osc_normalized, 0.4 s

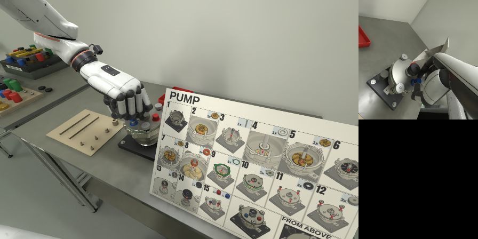R 502 20 993, -14 -5 -99, -3 -100 5, 5, tips 24 47 155, 26 84 157, 9 62 94, -14 60 84, -30 58 76. Camera 136 -216 1321, 76 17 -63, 18 -98 -5

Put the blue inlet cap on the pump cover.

[0.001, 0.000, -0.021, 0.000, 0.000, 0.000, 1.00, 0.000, 0.000, 0.000, 0.000, 0.000, 0.000, 0.000, 0.000, 0.000, 0.000, 0.000, 0.000, 0.000, 0.000, 0.000]
